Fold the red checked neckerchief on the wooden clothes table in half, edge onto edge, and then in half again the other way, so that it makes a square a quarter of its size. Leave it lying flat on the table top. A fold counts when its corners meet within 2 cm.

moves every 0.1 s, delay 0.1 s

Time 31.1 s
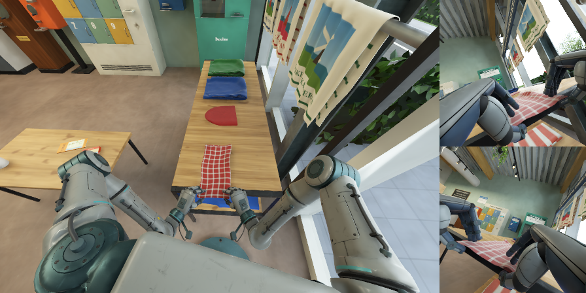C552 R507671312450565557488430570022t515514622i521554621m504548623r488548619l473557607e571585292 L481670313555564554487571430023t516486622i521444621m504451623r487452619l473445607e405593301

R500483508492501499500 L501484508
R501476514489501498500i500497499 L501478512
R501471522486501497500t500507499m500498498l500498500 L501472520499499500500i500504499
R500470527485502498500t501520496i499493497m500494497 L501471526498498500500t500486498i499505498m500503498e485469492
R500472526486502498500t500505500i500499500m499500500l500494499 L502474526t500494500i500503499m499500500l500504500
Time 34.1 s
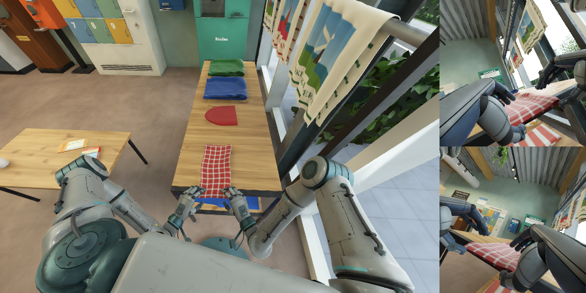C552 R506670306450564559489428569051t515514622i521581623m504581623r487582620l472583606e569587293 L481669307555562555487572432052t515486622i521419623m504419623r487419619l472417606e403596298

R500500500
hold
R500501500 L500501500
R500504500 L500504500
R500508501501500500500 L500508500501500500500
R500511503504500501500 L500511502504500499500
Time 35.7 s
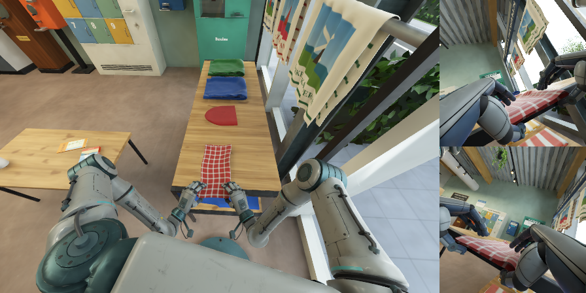C552 R507674315449560562490425565043t515518622i521576623m504577623r487578620l472581607e567590293 L481673316556559558488575435045t515482622i521421623m504423623r487423619l472421607e407598301

R500498499i500495500m500495500r500494500l500495501 L500498499499500500500m500504500r500505500l500506501
R500498499499500500500t500497500i500495500m500495500r500494500l501495501 L500498499t500499500i500506500m500504500r500505500
R500498499499500500500t500496500i500495500m500495500r500494500l501494500 L500498499499500500500t500496500i500507500m500504500r500505500l500505500
R500498499499500500500i500495500m500495500r500494500 L500498499t500496500i500507500m500504500r500505500l500503500
R500498499499500500500i500494500m500495500r500494500l500496500 L500498499499500501500t500495500i500507500m500504500r500505500l500504500
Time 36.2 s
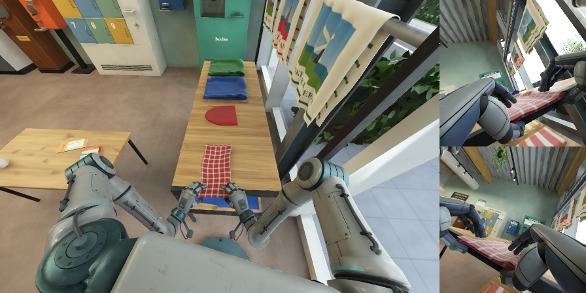C552 R507673314449561561489426566038t515517622i521570623m504570623r487570620l473573608e567588293 L481672315556560557488574434037t515480622i521428623m504428623r487430619l472428608e406597301

R500498499499500500500i500494500m500495500r500494500l500494500 L500498499499500501500t500495500i500507500m500504501r500505500l500506500
R500498499499500500500i500494499m500495500r500494500l500494500 L500498499499500500500t500495500i500507499m500504500r500505500
R500498499499500499500i500495499m500495500r500494500l500495500 L500498499499500500500t500495500i500506499m500505500r500505500l500505500
R500499499499500499500m500495500r500494500l500496500 L500498499499500500500t500495500i500504499m500506500r500505500l500505500
R500499499499500500500m500495500r500494500l500496500 L500498499499500500500t500495500m500505500r500505500l500505500
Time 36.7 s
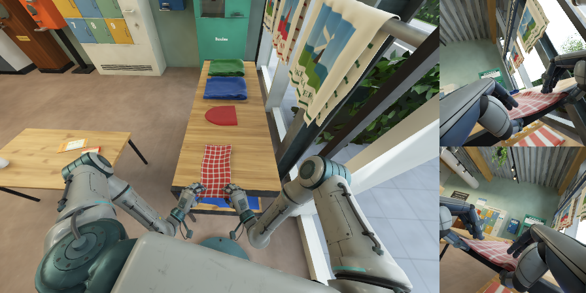C552 R507672313450563559489427568030t515515622i521560622m504562623r487560620l473565608e567587293 L481671315555562556487573433021t515473622i521439622m504435623r487438619l472435608e406595301

R500498499499500500500m500495500r500494500l500496500 L500499499499500500500t500495500m500505500r500505500l500505500
R500498499499500500500m500495500r500494500l500496500 L500499499499500500500t500495500i500499500m500505500r500505500l500505500
R500498499499500500500m500495500r500494500l500496500 L500498499499500500500t500495500m500505500r500505500l500505499
R500498499499500500500i500505501m500495500r500495499l500495500 L500498499499500500500t500495500i500494501m500505500r500505500l501505499
R500498499499500500500m500495500l500495499 L500498499499500500500t500495500m500505500r500505500
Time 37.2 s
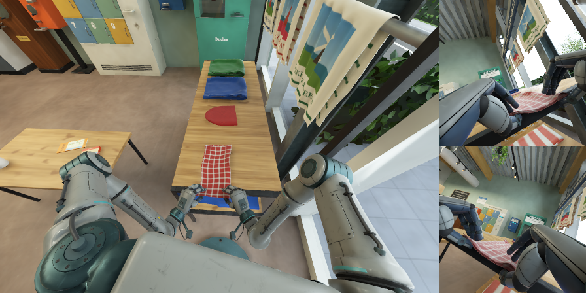C552 R507671313450564558489429569026t515515622i521559622m504554623r487551620l472559608e567585293 L481671314555563555487572431008t515465622i521440622m504443623r487446619l472443607e405594301

Rm500495500l500495499 Lt500494500m500505500r500505500l500501500
Rt501514498i500495499m500498499r500504500l500499500 Lt500494500m500506500
Rt502527494i499487497m500496497 Lt500496498m500502499r500497500l500499500
Rt503536487i499480494m501492495r500502500l500499500 Lt500490496i500505499m500504498l500501500
Rt503528489i499483494m501490496r500497500l500496499 Lt500489496r500497500
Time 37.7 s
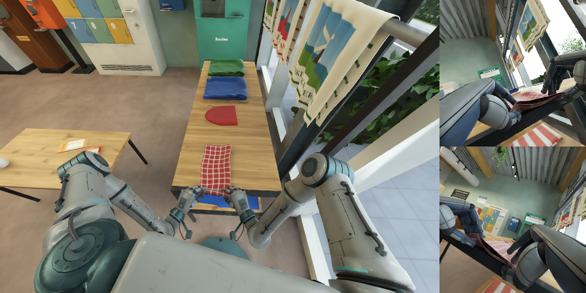C552 R507670313450564558489429570009t516528620i521558622m504547622r487551619l472554607e568584294 L481670314555563554487571431004t516461623i521435623m504448624r487451620l472446607e405594301

Rt502522490i499486494 Lt500490496i500505499m501505498
Rt502524490i499486494 Lt500490496
Rt502525489i500485493 Lt500489495i500504499
Lt500489495i500505499m500507497
Rt502526488i499484492 Lt500488495
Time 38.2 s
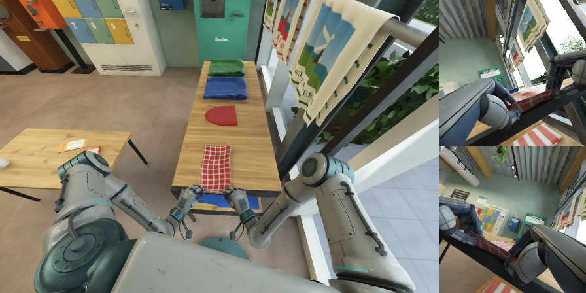C552 R507670313450564558489429570000t517537619i521552620m505550624r487548619l472550606e568584294 L481670314555563554487571431000t516457621i521438622m504447624r487448620l472447607e405594301

Rt502525488 Lt501487494i500506499m501508496
Lt501486493
Lt501485493i499507498m501509496
Lt501484493i499508498
Lt501483492
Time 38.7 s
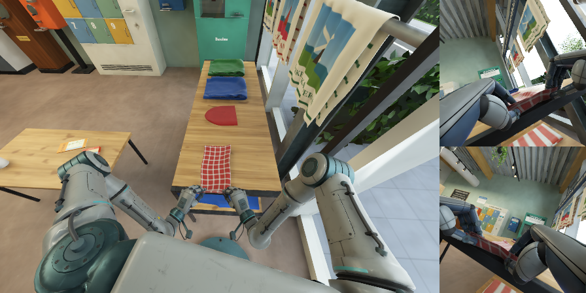C552 R507670313450564558489429570000t517537619i520552620m505550624r487548619l472550606e568584294 L481670314555563554487571431000t517455621i521439622m504446624r487448620l472447607e405594301

Lt501483492i500509498
Lt500483491i500511497m501509495r500501500
Lt500483491m501509496
Lt500482490i499512497m502510496l500501500
R500498501498500500500 L500497501t500481490m502509496
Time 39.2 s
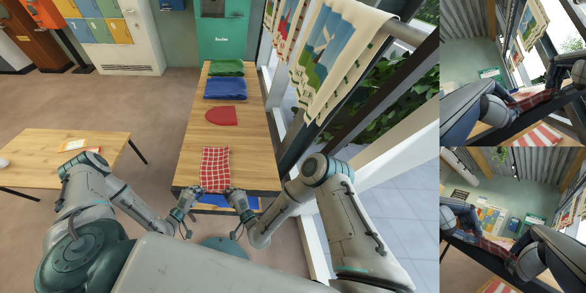C552 R507670313450564558489429570000t517537619i520552620m505550624r487548619l472550606e568584294 L481670314555563554487571431000t518453620i521438623m503449623r487449620l472447607e405594301

R500494502496500499500 L500493502t500481489i499513496m502509495
R500488504495500499500 L500488503t500480489i500513496m501510495r500501500
R500484505494500499500 L500484505t500479488i500514496
R500481509492500499500 L501482508499500500500t500479488
R500480512491501499500 L501481511499499500500t500479488i499515496
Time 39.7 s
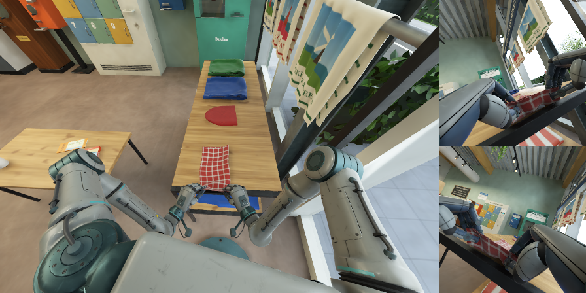C552 R507665314451570552488436576000t517538619i520552620m505550624r487548619l472550606e568572294 L481664316555563554487571431000t519452620i522438623m504450624r487450620l472448607e401587300

R500483512492501499500 L501484512t500478487
R500485511493501499500 L500486511m501509495
R501489509495501499500 L501489509499500500500t500477486i499516495
R501492506496500499500 L500493506t500476486m500510495
R500495503498500500500 L500496503
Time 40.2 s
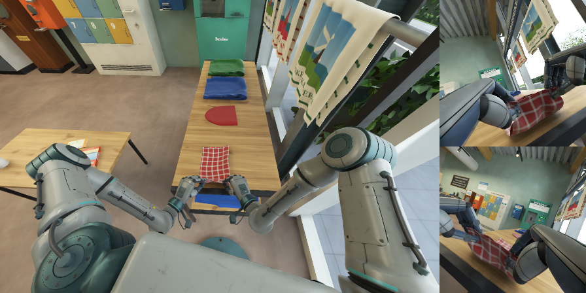C552 R507657320453577543488446583000t517538619i520552620m505550624r487548619l472550606e570559292 L482657321555564553487570429000t521452620i522438623m507450624r487450620l472448607e398580298

Lt499475485i498517495
hold
Lt500475484i498518494
R500500501 L500500501m500510495
R500497507498500500500 L500497506500499500500
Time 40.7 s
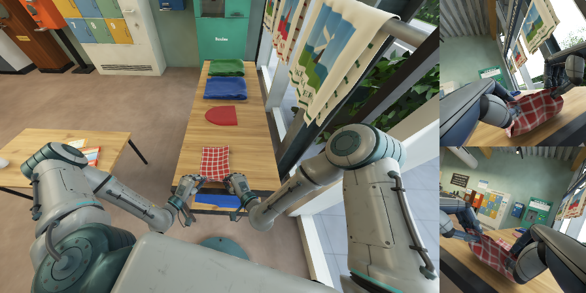C552 R507656320453577543488447584000t517538619i520552620m505550624r487548619l472550606e570558292 L482656321555564553488569429000t520451620i522437623m505452623r487450620l472448607e398580298

R500492514495501499500 L500493513i498519494
R500487522491501499500 L500488522498499501500
R500485528489501498500 L500485528497499501500e494480496
R500486532486501498500 L500486531494498501500
R500488533484502498500 L500489531490497502500
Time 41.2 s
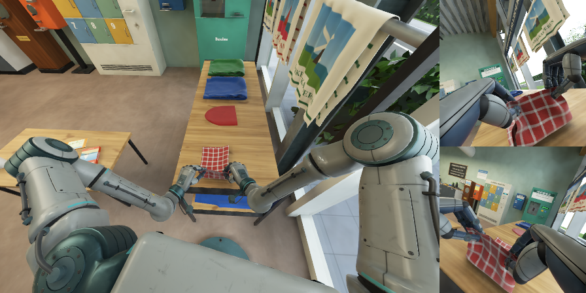C552 R507651332456585529489462592000t517538619i520552620m505550624r487548619l472550606e572546288 L482650334553568551488566425000t521452620i522437623m506451623r487450620l472448607e397571297

R500491531483502498500 L500492530487496502500
R499495528483501498500 L500495528486496502500
R499498525484501498500 L500498525485496502500
R500501522486501498500 L499501522483496502500
R499504519488501499500 L499503519483497502500
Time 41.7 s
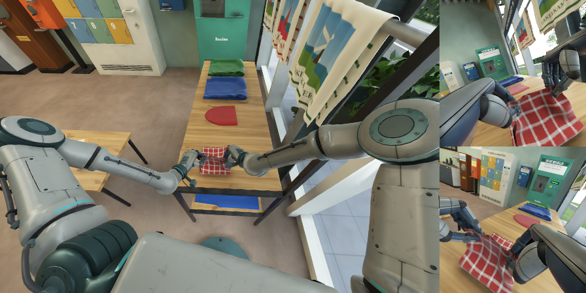C552 R507649345459591506491489599000t517539619i520552620m505549624r487548619l472550606e569540286 L482649346548580536492546411000t521451620i522437623m506451623r487450620l472448607e400559299

R499506517489501499500 L499504517483497502500
R500507516490502499500 L499506515483497502500
R501507515491502499500 L499507514483497501500
R500508514492501499500 L499508513483497501500
R499509513492501499500 L499508512483498501500
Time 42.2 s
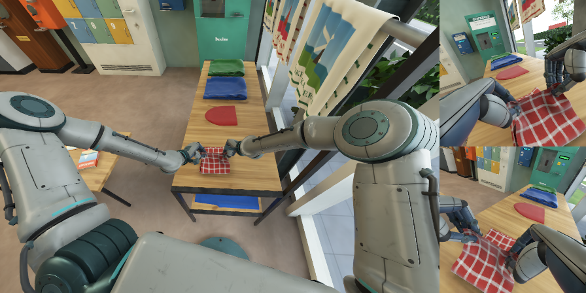C552 R507653354460591488494510599000t517539619i520553620m505548624r487548619l472550606e561543289 L481652354545589509496511401000t521451620i522437623m506451623r487450620l472448607e410546303

R500510513492502500500 L499509513483498501500
R501509514493502500500 L499510513483498501500
R501510515493501499500 L500511514483498501500t499475484
R501511517492501499500 L500511516483498501500
R501513519492502500500 L499513518484498500500
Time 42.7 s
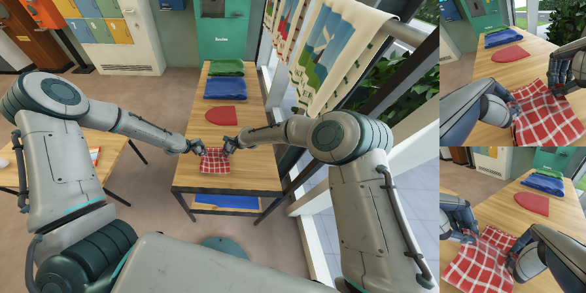C552 R507657361460589477497524597000t517539619i520553620m505548623r487548619l472550606e555549292 L481657360544588484500483402000t521451620i522437623m506451623r487450620l472448607e421542308

R501513521493502500500 L499514520486498500500
R501512521494501500500 L500514520491499500500
R501511519496500500500 L500512518495500500500
R501509515498500500500 L500509514497500500500
R501505510499500500500 L500507509498500501500
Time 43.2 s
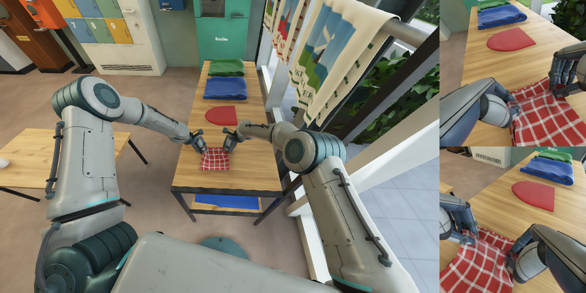C552 R507664371460586467498535594000t517539619i520553620m505548623r487548619l472550606e550564295 L481664370545583468501464407000t521451620i522437623m506451623r487450620l472448607e434547315

R501502505 L500504505
hold
hold
hold
R501500504 L499500503
R501500507 L499500506
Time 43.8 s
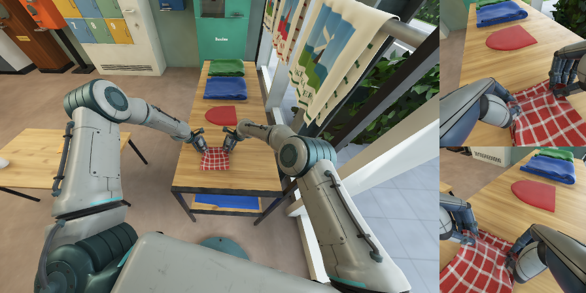C552 R507665373460585467498536593000t517539619i520553620m505548623r487548619l472550606e549569296 L482665372545583467502463407000t521451620i522437623m506451623r487450620l472448607e436549316

R500500508 L499500508
R500499507t501522490i500483493 L499500507i498519494m499509494
R501499504t500513494i500492497m500500498r499507502l498507502 L499500505t497487492i498511497m498501497r500493501l499494501
R501499503t498494501i501510502m499517501r499518502l498514502 L499499503t495511500i499497500m499484501r500483501l498486502
R500499503t498480502i502522502m499526500r499528501l501522501 L499499502t494529502i499487500m499471502r499477500l500478501
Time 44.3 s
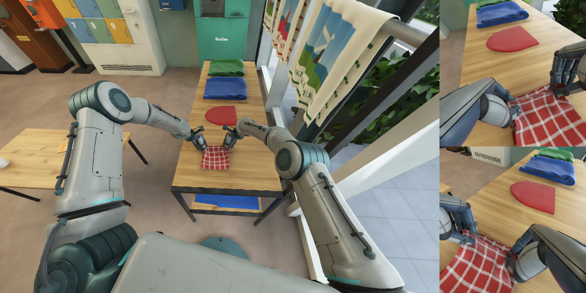C552 R507665376460585467498535593000t517539619i520554621m504549623r487552620l471554607e548574296 L481665375545583467502463407000t521451619i521437623m505451622r487446620l471444607e437551317

R500499503t498476503i501522502m500526500r500518499l501519500 L500499503t495532503i500485500m500475502r500478500
R499499504t499484502i500515501m500514499r502508499 L500498504t498522502i500489500m500488499r501489499
R500499505m500506499r501505499l501508499 L500498506i500497500m500495499r501496499l501493499
R500498506m500502500 L500498507t500502500
R500497507r500503499 L501498506
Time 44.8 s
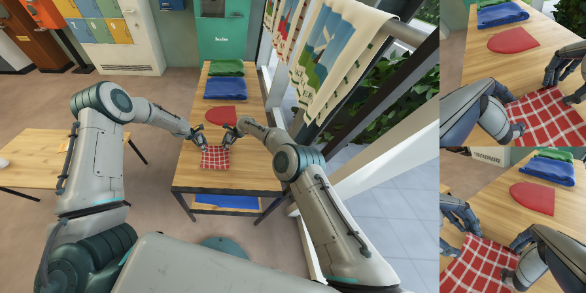C552 R507664379460585467498535593044t515518622i521577623m504577623r487576620l472577607e547578296 L481664377544583467502463407044t515482622i521423623m504424623r488423620l472422607e438551317

R500497507 L500497507l500499500
R500495507i500499500 L500495507
R500492506 L500491506
R499488504 L500488505
R499486503 L499486503
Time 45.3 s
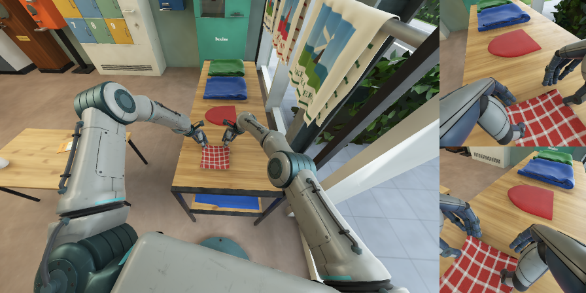C552 R507662382460585467498536593044t515518622i521577623m504577623r487577619l472579607e545583295 L481662380545583467502463407045t515482622i521423623m504422623r488423619l472421607e439551317

R500486502 L500486501
R500491501 L500492500
L500497501
Lm500501500
hold
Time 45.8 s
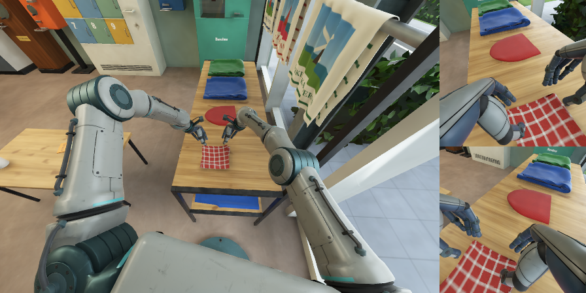C552 R507657383460585467498535594044t515518622i521577623m504577623r487577619l472579607e545579296 L481657381544583468502463407045t515482622i521423623m504422623r488423619l472421607e439547316

R499500499
R497499494 L496498500502502500500
R495499489 L491495500505504500500
R492503484 L486493500508507500500
R491507482 L483492499510509499500
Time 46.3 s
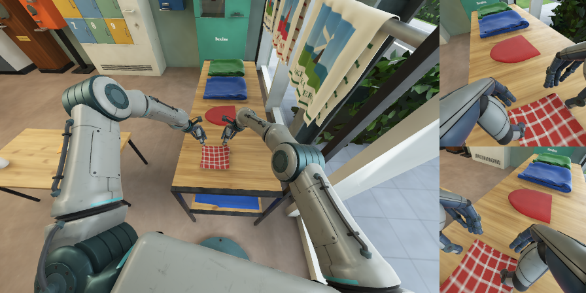C552 R506657380460585467498535594044t515518622i521577623m504577623r487577619l472579607e546571296 L478655382543585470498467405044t515482622i521423623m504423623r488423619l472421607e434547315

R494511486 L480492498511510498500
R499513491 L479494497512510498500
R502514496 L480496496512511498500
R504514498 L480499494512512498500
R505511500 L480500492512512497500
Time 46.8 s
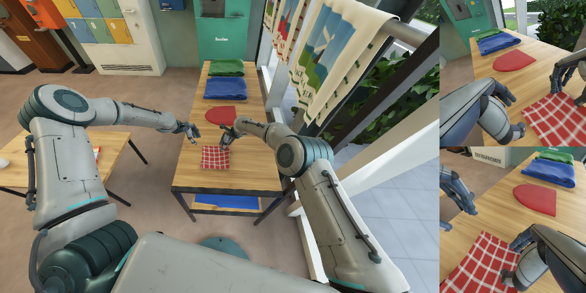C552 R504663374460585467498535594044t515518622i521577623m504577623r487577619l472579607e547570296 L468652381541589481478489403044t515482622i521423623m504423623r488423619l472421607e412552307

R505509500 L480501491511512496500
R503505500 L480501492511511495500
R502502500 L480502492511511495500
R500495500 L480502492510511495500
R500488500 L482502493509510496500
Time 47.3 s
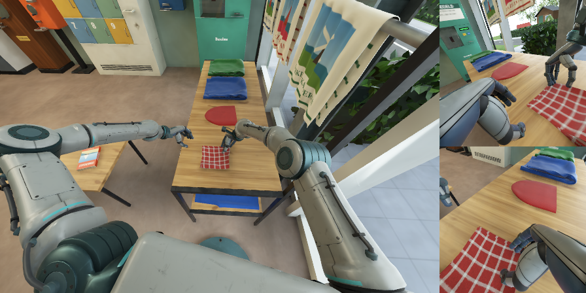C552 R506666374460585467498535593044t515518622i521577623m504577623r487577619l472579607e548572296 L458652377544589490459510409044t515482622i521423623m504423623r488423619l472421607e396565296

R501479497501500499500 L486501494507508496500
R504472493504500498500 L489501496505506496500
R510469484510499497500 L492500497504504497500
R515470476514498496500 L494500498503503498500
R515474475514498495500 L498499498
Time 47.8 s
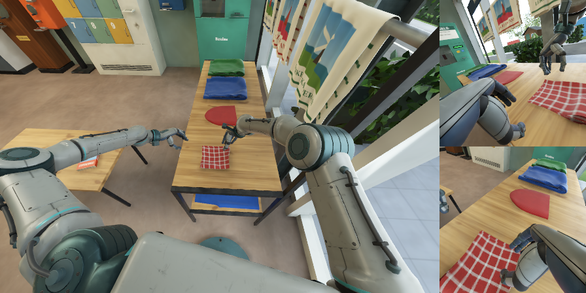C552 R508655371462589474499528596044t515518622i521577623m504577623r487577619l472579607e550555293 L451653374549587495449524418044t515482622i521423623m504423623r488423619l472421607e391573289

R513481478512499496500
R509487483509499497500
R507492488506500498500 L500501501500500500500
R503496494
R501499498500500499500
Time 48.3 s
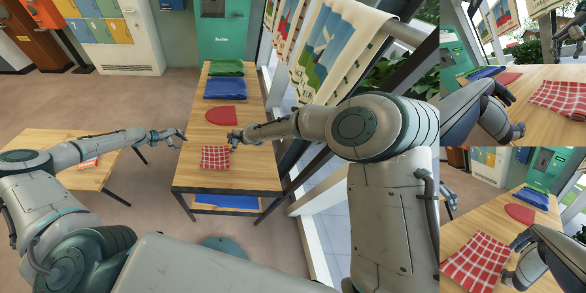C552 R515645361469595493498507600044t515518622i521577623m504577623r487577619l472579607e555536286 L450653374550587496448526419044t515482622i521423623m504423623r488423619l472421607e390574289

hold
hold
hold
hold
hold
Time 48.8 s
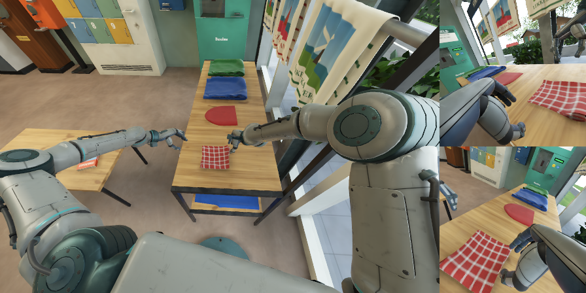C552 R515644361470595493498507600044t515518622i521577623m504577623r487577619l472579607e554535285 L450653374550587496448526419044t515482622i521423623m504423623r488423619l472421607e390574289

hold
hold
hold
hold
hold
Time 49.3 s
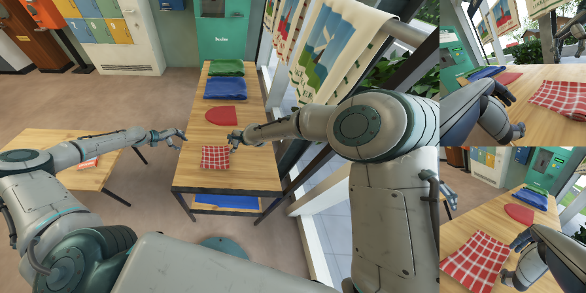C552 R515645361470595493498507600044t515518622i521577623m504577623r487577619l472579607e554535285 L450653374550587496448526419044t515482622i521423623m504423623r488423619l472421607e390574289

hold
hold
hold
hold
hold
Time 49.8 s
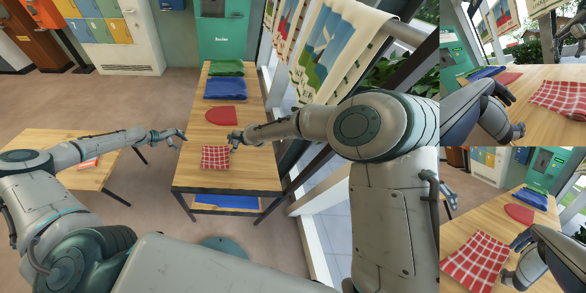C552 R515645361470595493498507600044t515518622i521577623m504577623r487577619l472579607e554535285 L450653374550587496448526419044t515482622i521423623m504423623r488423619l472421607e390574289

done
